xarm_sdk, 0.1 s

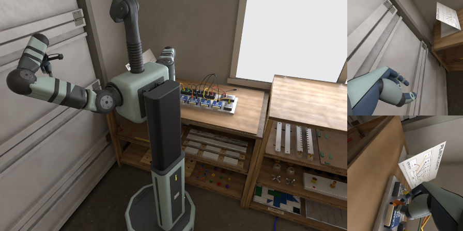R 312 -438 103, -7 -55 -83, 96 -27 10, 1, tips 14 29 105, 13 48 106, 6 38 52, -8 36 47. L 436 245 501, 0 0 -100, -93 36 0, 11, tips 13 -23 105, 13 -56 105, 5 -36 62, -8 -34 55. Base. Camera -723 649 996, 53 -62 -58, -77 -64 -3
right.set_servo_cartesian([312.3, -437.6, 103.0, 173.3, 33.0, 70.6])
right.set_gripper_position(11)
right.move_thumb(14.3, 29.4, 104.5)
right.move_index(13.2, 48.0, 105.6)
right.move_middle(5.8, 38.1, 52.2)
right.move_ring(-8.2, 35.9, 47.2)
left.set_servo_cartesian([435.6, 245.3, 501.2, -179.9, -0.1, -111.1])
left.set_gripper_position(113)
left.move_thumb(13.2, -23.0, 104.8)
left.move_index(12.8, -56.4, 105.3)
left.move_middle(5.2, -36.3, 61.9)
left.move_ring(-8.4, -33.6, 55.3)
base.move(0.0, 0.0, 0.0)

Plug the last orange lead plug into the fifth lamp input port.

right.set_servo_cartesian([305.1, -452.9, 105.3, 173.9, 40.7, 72.8])
right.set_gripper_position(0)
right.move_thumb(16.3, 50.8, 96.0)
right.move_index(17.2, 27.6, 96.6)
right.move_middle(5.7, 37.3, 52.7)
right.move_ring(-8.1, 35.6, 47.4)
left.set_servo_cartesian([435.2, 245.4, 501.6, -179.8, -0.1, -111.2])
left.set_gripper_position(112)
left.move_thumb(13.5, -22.5, 104.2)
left.move_index(12.7, -56.4, 105.3)
left.move_middle(5.1, -36.3, 61.5)
left.move_ring(-8.4, -34.0, 54.7)
base.move(0.0, -0.1, 0.0)
